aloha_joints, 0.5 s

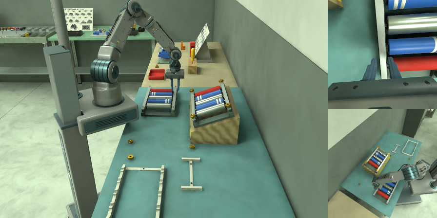R joints -40 46 -36 110 43 38 101, 532 100 921, 0 0 -100, -83 56 0, 26. Torso joints 613. Base. Camera -360 -1313 1637, 44 77 -46, 86 -51 -3
[-0.693, 0.811, -0.628, 1.915, 0.751, 0.669, 1.757, 0.24, 0.613, 0.000, 0.000, 0.000]

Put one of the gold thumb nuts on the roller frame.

[-0.777, 0.616, -0.782, 1.936, 0.594, 0.830, 1.848, 0.41, 0.613, 0.000, 0.000, 0.000]
